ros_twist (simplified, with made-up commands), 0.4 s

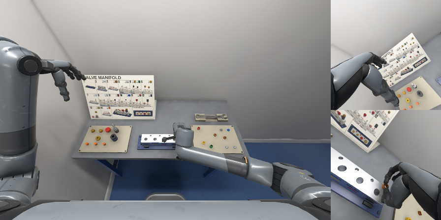R 465 -66 81, 0 0 -100, 100 0 0, 4, tips 16 31 107, 25 58 109, 6 45 64, -14 42 56. L 492 356 437, 0 0 -100, -100 0 0, 96, tips 17 13 122, 29 -106 123, 6 -107 125, -18 -107 121. Base. Head 0 52. Camera 126 0 752, 62 0 -78, 0 -100 0

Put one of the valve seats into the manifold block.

right_twist: {linear: {x: -0.033, y: 0.146, z: -0.020}, angular: {x: 0.00, y: 0.00, z: 0.00}}
right_gripper: {position: 0.000}
right_thumb: {thumb_x: 0.000, thumb_y: 0.000, thumb_z: 0.000}
right_index: {index_x: 0.000, index_y: 0.000, index_z: 0.000}
right_middle: {middle_x: 0.000, middle_y: 0.000, middle_z: 0.000}
right_ring: {ring_x: 0.000, ring_y: 0.000, ring_z: 0.000}
left_twist: {linear: {x: 0.000, y: 0.000, z: 0.000}, angular: {x: 0.00, y: 0.00, z: 0.00}}
left_gripper: {position: 0.096}
left_thumb: {thumb_x: 0.000, thumb_y: 0.000, thumb_z: 0.000}
left_index: {index_x: 0.000, index_y: 0.000, index_z: 0.000}
left_middle: {middle_x: 0.000, middle_y: 0.000, middle_z: 0.000}
left_ring: {ring_x: 0.000, ring_y: 0.000, ring_z: 0.000}
cmd_vel: {linear: {x: 0.000, y: 0.000}, angular: {z: 0.000}}
head: {pan: 0.00, tilt: 0.00}
